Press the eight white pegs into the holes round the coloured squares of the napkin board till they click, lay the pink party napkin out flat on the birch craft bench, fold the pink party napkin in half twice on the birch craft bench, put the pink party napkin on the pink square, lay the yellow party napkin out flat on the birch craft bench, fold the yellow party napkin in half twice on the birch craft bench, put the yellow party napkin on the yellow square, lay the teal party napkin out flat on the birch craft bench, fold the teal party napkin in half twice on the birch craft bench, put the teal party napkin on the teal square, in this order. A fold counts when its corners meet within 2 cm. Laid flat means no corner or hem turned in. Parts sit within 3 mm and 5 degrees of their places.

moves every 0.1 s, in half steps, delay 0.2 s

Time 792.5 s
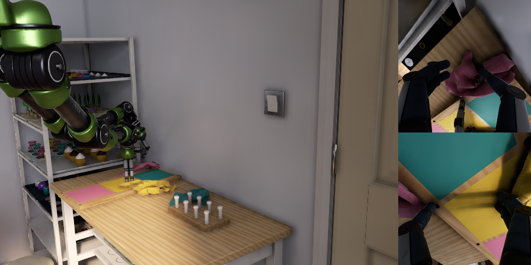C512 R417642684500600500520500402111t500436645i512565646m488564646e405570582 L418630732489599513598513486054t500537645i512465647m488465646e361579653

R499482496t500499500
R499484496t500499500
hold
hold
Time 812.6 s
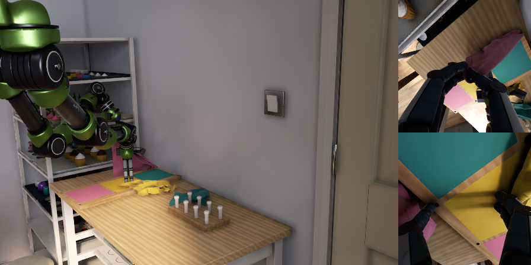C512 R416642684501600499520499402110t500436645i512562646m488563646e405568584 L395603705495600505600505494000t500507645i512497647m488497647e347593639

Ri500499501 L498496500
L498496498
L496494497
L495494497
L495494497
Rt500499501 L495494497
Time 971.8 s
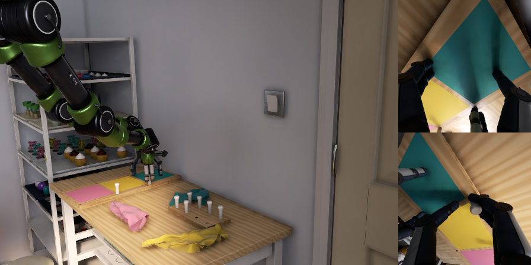C512 R442638666496596527520527406018t500481646i512515646m488517646e416555562 L436642695500600500599500486110t500563646i512436646m488435646e363557638

Ri500525503
Rm500524504
Ri500526503
R502520480m500525504
R502520478i500525503
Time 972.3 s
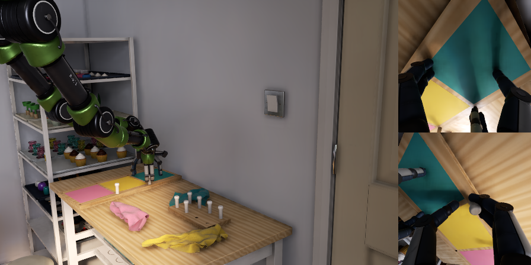C512 R442638666496596527520528406018t500481646i512516646m488516646e415556562 L436642695500600500599500486110t500563646i512436646m488435646e363557638

R502510490i500494500m500506501 L493530495
R502514492i500482498m500502500
Ri500480497m500487497
R500504498m500486497 L491532494
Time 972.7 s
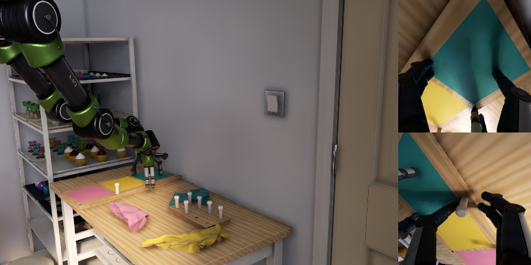C512 R442640662496597526520526405039t500481646i512538649m488535650e415557560 L436642695500600501599500486110t500562646i512435646m488435646e363557638

Rm500489498
Rt500501499m500493499
Rm500493499
Ri500499500m500492498
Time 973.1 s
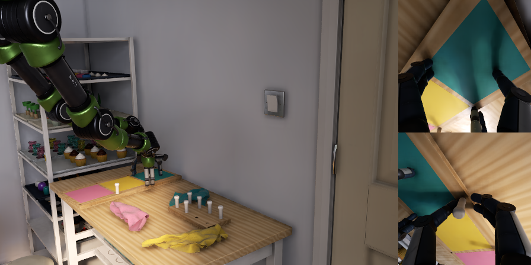C512 R442641662496597526520526406025t500480646i512519647m488523648e415557560 L436642695500600501599500486110t500562646i512435646m488435646e363557638

Rt500503499m500492498
R499498506t500494499i500508500m500501498
R500492512t500489499i500512500m500505498
R499482516t500487499m500507498
R501470516496500499500t500493500i500506500m500506499
R502462513492500498500t500499500m500504500
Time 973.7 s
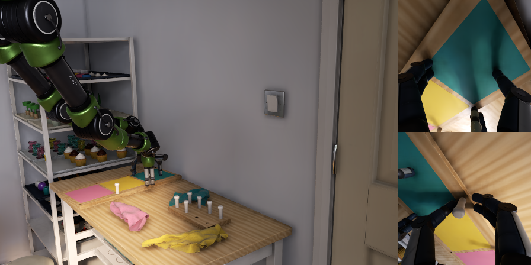C512 R442640662496597526520526406032t500475645i512524647m488525647e415557560 L436642695500600501599500486110t500562646i512435646m488435646e363557638

R502456511488500500500t500501501m500502501
R502454509486500499500
R503452507486500499500
R503456507488500500500
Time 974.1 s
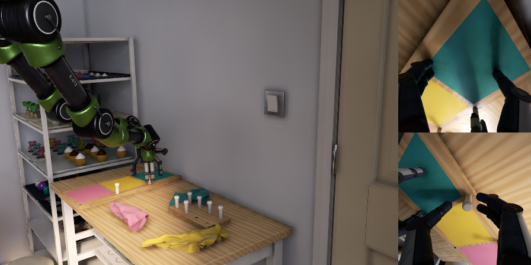C512 R442634664496597523520523405044t500468645i512530647m488530646e415556561 L436642695500600501599500486110t500562646i512435646m488435646e363557638

R501464506490500500500
R501476504492500498500
R502486502
hold
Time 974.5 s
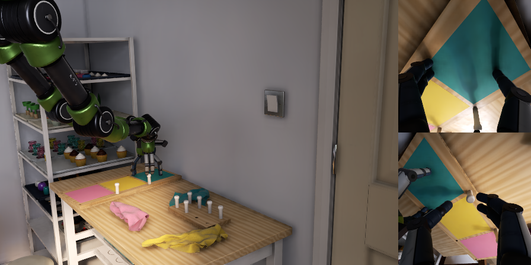C512 R442627665497599516520516403045t500468646i512530647m488530647e415555563 L436642695500600501599500486110t500562646i512435646m488435646e363557638

hold
R500502502
hold
hold
hold
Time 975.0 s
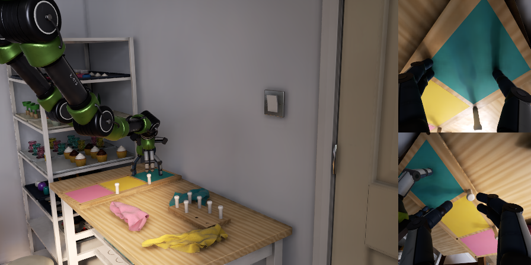C512 R442625665498599514520514403045t500468646i512530647m488530647e415555563 L436642695500600501599500486110t500562646i512435646m488435646e363557638

hold
R501504506
R502506509
hold
R501504504
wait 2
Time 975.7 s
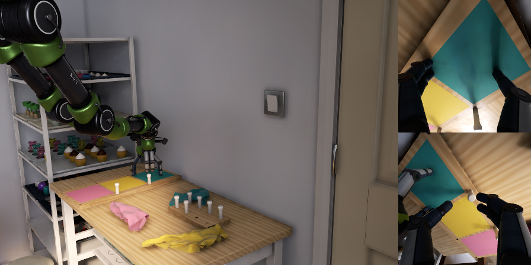C512 R443625666497599514520514403045t500468646i512530647m488530647e415554564 L436642695500600501599500486110t500562646i512435646m488435646e363557638

R500508502496500501500
R499516504494500501500
R499528504490500498500
R500536502486500497500
R500540502484500497500
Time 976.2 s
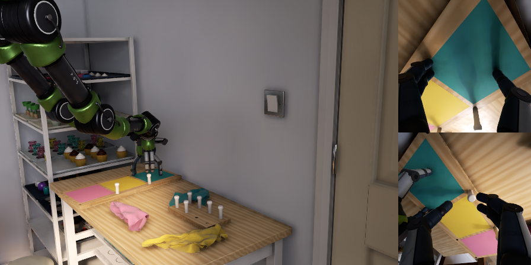C512 R442626666497599512520513403045t500468646i512530647m488530647e415553565 L436642695500600501599500486110t500562646i512435646m488435646e363557638

R500538502484500497500
R502534502488500498500
R502526502490500498500
R500516500
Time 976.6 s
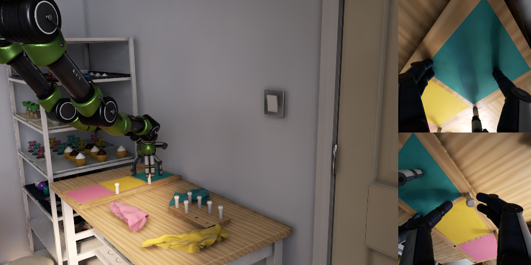C512 R442632666499600504520504402045t500468646i512530647m488530647e417548571 L436642695500600501599500486110t500562646i512435646m488435646e363557638

hold
hold
hold
hold
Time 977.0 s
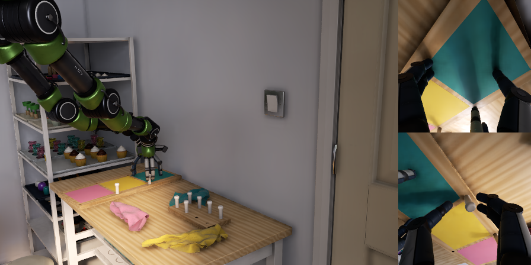C512 R442636666500600500520500402045t500468646i512530647m488530647e418543576 L436642695500600501599500486110t500562646i512435646m488435646e363557638

Rt500506500i500495500m500495500
hold
Rt500506500i500495500m500495500
Rt500506500i500495500m500495500
Rt500506500i500495500m500495500
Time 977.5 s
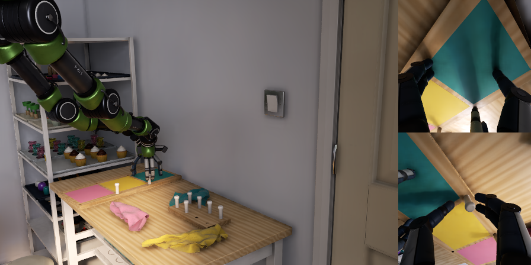C512 R442636666500600500520500402036t500473646i512526647m488527647e418543576 L436642695500600501599500486110t500562646i512435646m488435646e363557638

Rt500506500i500495500m500495500
Rt500506500i500495500m500495500
Rt500506500i500495500m500495500
Rt500506500i500495500m500495500
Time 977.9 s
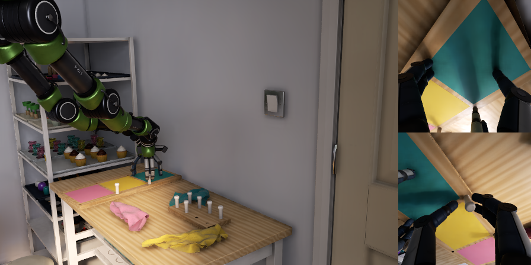C512 R442636666500600500520500402024t500480646i512521647m488521647e418543576 L436642695500600501599500486110t500562646i512435646m488435646e363557638

Rt500506500i500495500m500495500
Rt500506500i500495500m500501500
Rt500506500i500495500m500501500
Rt500506500i500495500
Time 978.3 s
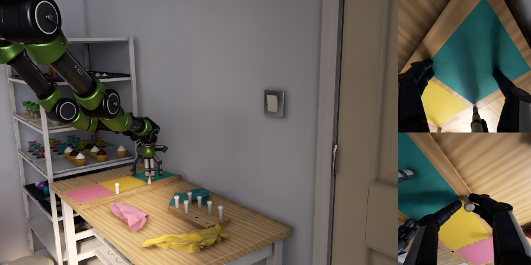C512 R442636665500600500520500402012t500487646i512515647m488517647e418543576 L436642695500600501599500486110t500562646i512435646m488435646e363557638

Rt500505500i500495500m500501500
Ri500494500
Rt500500499i500494500
Rt500503499i500498499m500498500
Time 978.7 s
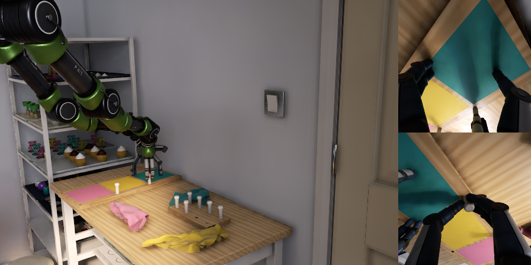C512 R442635666500600500520500402006t500492646i512511647m488519647e418543576 L436642695500600501599500486110t500562646i512435646m488435646e363557638

Rt500508496i500495497m500494498
Rt500514494i500491495m500490497
Rt500517491i500488494m500488495
Ri500490495m500489496
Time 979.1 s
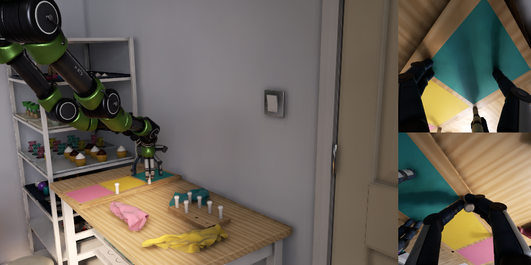C512 R442636666500600500520500402003t500493646i512508647m488517647e418543576 L436642695500600501599500486110t500562646i512435646m488435646e363557638

R502500502t500515493
Rt500514493i500493497m500489496
Ri500495498m500488496
hold
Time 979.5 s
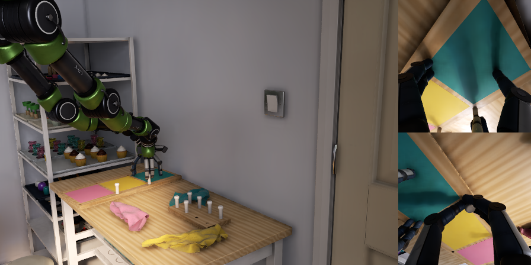C512 R442636666500600500521500402000t500495645i512504644m488517646e418543576 L436642695500600501599500486110t500563646i512435646m488435646e363557638

hold
R502502502
R503502505
R503504505
R503504507t500509496i500499500m500490497
R503506505m500490496
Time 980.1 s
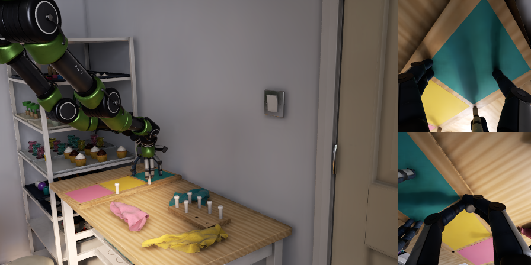C512 R442636666500600500520500402000t500496645i512505645m488517646e418542577 L436642695500600501599500486110t500563646i512435646m488435646e363557638

Rt500510495i500497500m500489496
R502504502t500511494i500495498m500488495
Rt500512493i500494498m500486495
hold
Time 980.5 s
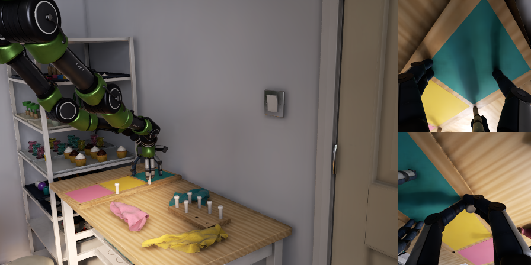C512 R443636666500600500520500402000t500496645i512505645m488517646e419539579 L436642695500600501599500486110t500563646i512435646m488435646e363557639

Ri500495498
Rt500512494
R500506502
R499510504
R502512502e513458529
Re511460527
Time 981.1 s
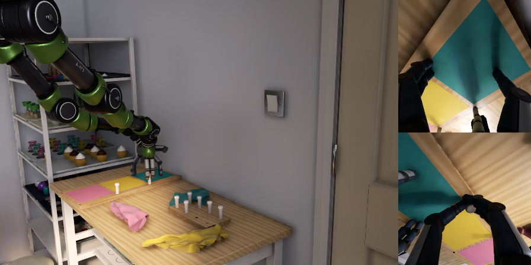C512 R443636667500600500520500402000t500497644i512505645m488517646e419539579 L436642695500600501599500486110t500563646i512435646m488435646e363557638

R500512498
hold
R499512496e496516489
Re495522485
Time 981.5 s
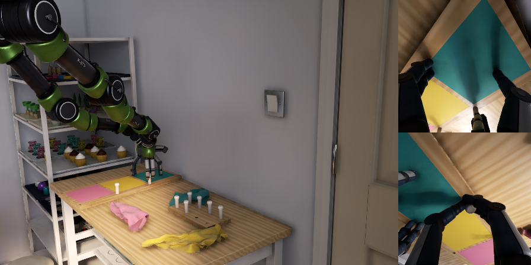C512 R443637667500600500520500402000t500497644i512505645m488517646e421533584 L436642695500600501599500486110t500563646i512435646m488435646e364557639

R501512496
Re497512493
Ri500497499m500486495
hold
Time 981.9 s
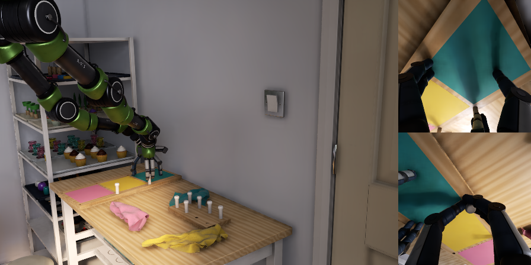C512 R443637667500600500520500402000t500497644i512504645m488517646e421534583 L436642695500600501599500486110t500563646i512435646m488435646e364556639

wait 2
R501512496 L493534495
R501514496e499508496 L493536495
R501516496e499510496 L493538495
R500518498e498512498 L491540494
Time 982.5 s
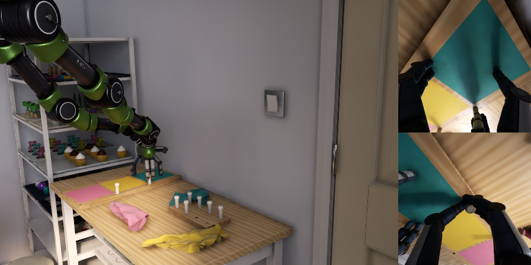C512 R443637667500600500520500402000t500497644i512505645m488517646e421535582 L436642695500600501599500486110t500563646i512435646m488435646e364557639

Re498510498
hold
R501516496
hold
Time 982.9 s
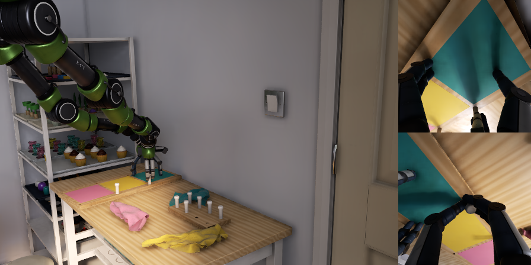C512 R443637667500600500520500402000t500497644i512505645m488517646e421536582 L436642695500600501599500486110t500563646i512435646m488435646e363558639

hold
hold
Rt500514493i500494498m500484494
Rt500516491i500492497m500482493
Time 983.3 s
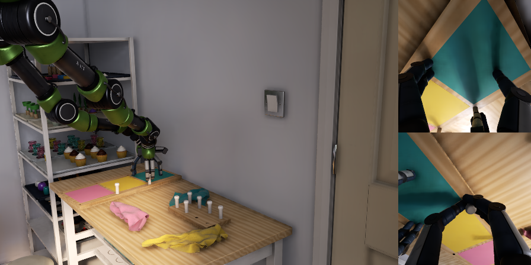C512 R442638667500600500520500402000t500497644i512504645m488516646e420536582 L436642695500600501599500486110t500563646i512435646m488435646e363558638

Rt500517491
hold
Rm500481492
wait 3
R501516496 L491542494
R501518496e500506498 L491546494
R501522496e498510498 L491548494
R501524496e499516496 L491550494
R501526496e499516496 L491552494
Rt500516491i500489494e499514496 L491554494
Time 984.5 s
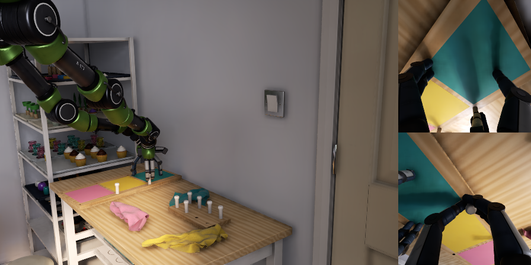C512 R442638667500600501520501402000t500497644i512504645m488516645e421536582 L436642695500600501599500486110t500562646i512435646m488435646e363558639

R503524496
Re499508496
hold
hold
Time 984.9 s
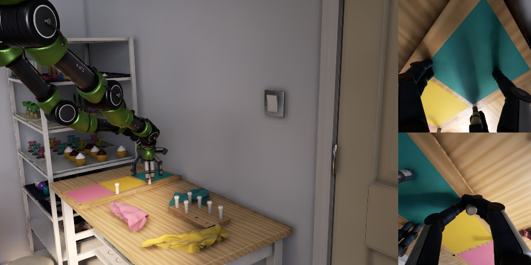C512 R442638667500600501520501402000t500497644i512503644m488516645e420537583 L436642695501600501599500486110t500562646i512435646m488434645e363559638

hold
R503516496
R503512496
R505510495
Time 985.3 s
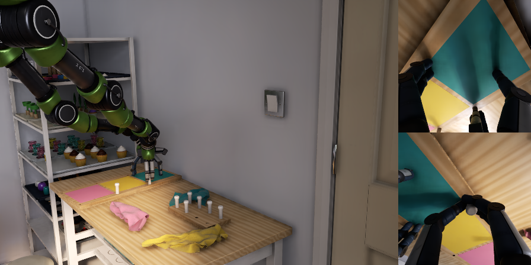C512 R442639667500600501520501402000t500497643i512503644m488516645e420537583 L436642695501600501599500486110t500562646i512435646m488434645e363560638

R505506497i500489494m500483493
hold
hold
R506508499498502500500
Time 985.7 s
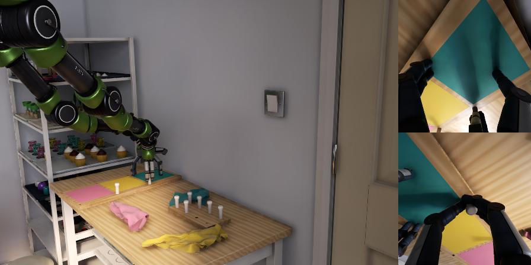C512 R442638666500600501520501402000t500497644i512503644m488515645e419542579 L437642695501600501599500486110t500562646i512434646m488434645e363560638

hold
hold
hold
R506506501
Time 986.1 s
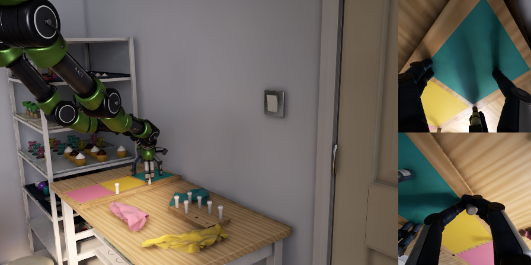C512 R442638666500600501520501402000t500497644i512503644m488515645e419543578 L437642695501600501599500486110t500562646i512434646m488434645e363560638

R506504501
Rt500516492i500488493m500484494
R504502501
hold
R504502501
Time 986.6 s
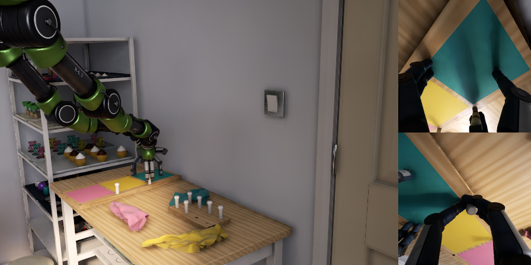C512 R442638666500600501520501402000t500497644i512503644m488515645e419543578 L437642695501600501599500486110t500562646i512434646m488434645e363560638

Rt500518490i500490496m500487495
hold
hold
hold
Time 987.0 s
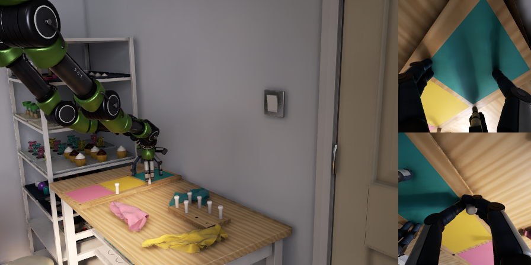C512 R442638666500600501520501402000t500496644i512503644m488514646e418544577 L437642695501600501599499486110t500562646i512434646m488434645e363560638

R505502503
R505500503
R505498503
hold
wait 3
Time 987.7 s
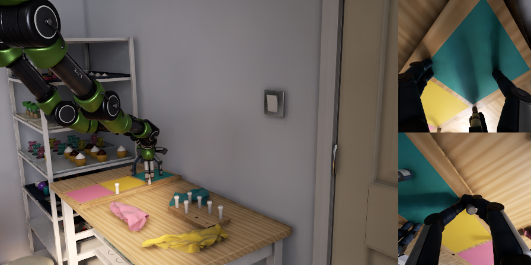C512 R442638666500600501520501402000t500496644i512503645m488515646e418545577 L437642695501600501599499486110t500562646i512434645m488434645e363560638

hold
hold
R503504505500500500500
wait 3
R503504505
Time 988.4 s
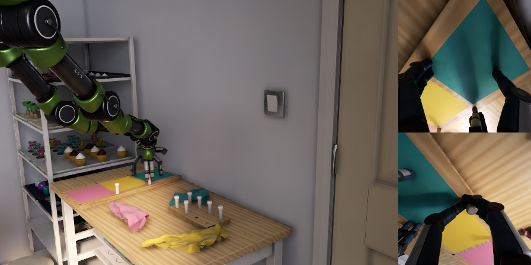C512 R442638666500600501520501402000t500497644i512503645m488515646e418545577 L437642695501600501599499486110t500562646i512434646m488434645e363560638

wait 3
Rt500513493i500493496m500490496
Rt500504498i500498499m500497499
Rt500499500i500501500m500501500
Rt500498500i500502500m500502500
Rt500497500i500504500m500503500
Rt500495500i500506500m500504500
Rt500481500i500519501m500514500
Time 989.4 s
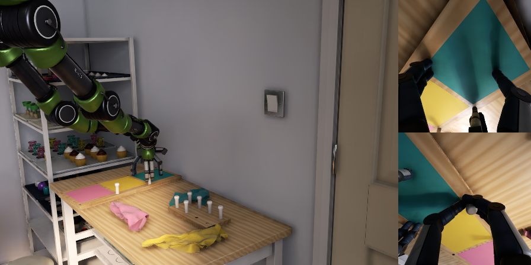C512 R442638666500600501520501402000t500494644i512504645m488517646e418545577 L437642695501600501599499486111t500562646i512434646m488434645e363560638

Rt500479501i500524501m500518500
Rt500485501i500524501m500513500
Ri500511501m500503500
Ri500500501m500495500
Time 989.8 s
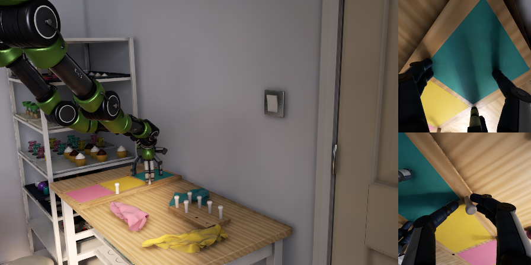C512 R442638666500600501520501402033t500477645i512522646m488531647e418545577 L437642695501600501599499486111t500562646i512434646m488434645e363560638

Rm500492500
Ri500496500m500493500
Ri500497500
hold
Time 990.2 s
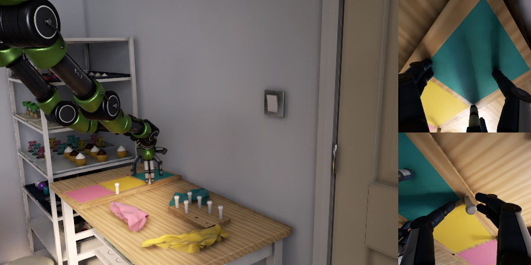C512 R442638666500600501520501402036t500474645i512527647m488528647e418545577 L437642695501600501599499486111t500562646i512434646m488434645e363560638

Ri500499500
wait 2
R503492505
R503476505
R505460505498500502500
R503454505
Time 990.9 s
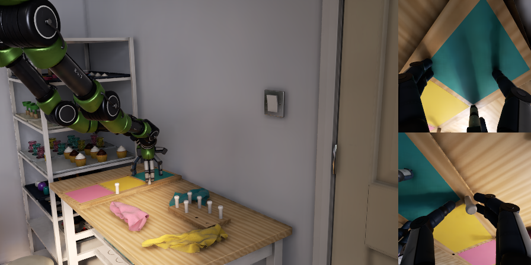C512 R442637666500600501520501402034t500474645i512525647m488525646e418545576 L437642695501600501599499486111t500562646i512434645m488434645e363560638

R505456507
R503468507
R505482507
hold
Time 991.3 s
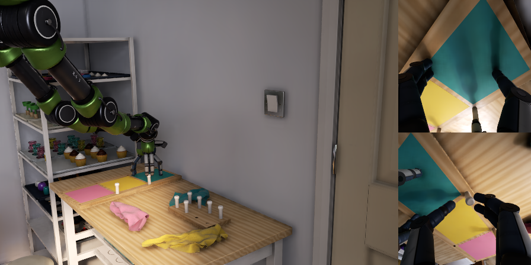C512 R442630666500600501520501402034t500474645i512525647m488525647e417550572 L437642695501600501599499486111t500562646i512434646m488434645e363560638

R503502505
hold
hold
hold
